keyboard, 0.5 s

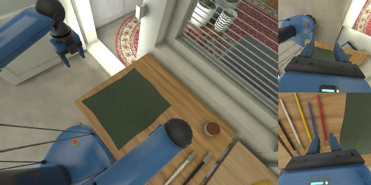R 133 584 63, 0 100 0, -72 0 69, 34. L -236 519 402, 0 100 0, 70 0 72, 65. Base. Camera 679, 9 90 43, 100 -9 0

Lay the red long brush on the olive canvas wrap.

R> f29 x4 L> r1 x5
